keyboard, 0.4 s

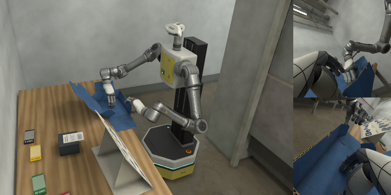R -228 990 1608, -5 100 -3, 41 -1 -91, 59, tips 12 13 134, 25 88 135, 6 88 135, -12 89 131. L -67 919 1450, -57 62 55, 45 79 -43, 62, tips 12 -11 134, 25 -89 135, 7 -89 135, -11 -90 132. Base. Camera 1009, 2 50 87, 100 -5 0

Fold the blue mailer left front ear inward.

R> z2 L> a26 r9 w12 x4 thumb 1 -2 0
